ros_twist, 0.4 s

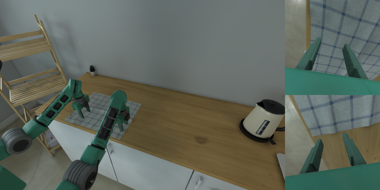R 566 -228 915, 1 0 -100, 100 0 1, 50. L 572 76 915, 1 0 -100, 100 0 1, 56. Base. Camera 73 -570 1655, 71 30 -63, 37 -93 -3

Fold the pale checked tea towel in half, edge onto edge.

right_twist: {linear: {x: 0.146, y: 0.017, z: 0.051}, angular: {x: 0.00, y: -0.05, z: 0.00}}
right_gripper: {position: 0.053}
left_twist: {linear: {x: 0.139, y: 0.176, z: 0.050}, angular: {x: -0.01, y: -0.04, z: 0.00}}
left_gripper: {position: 0.056}
cmd_vel: {linear: {x: 0.000, y: 0.000}, angular: {z: 0.000}}
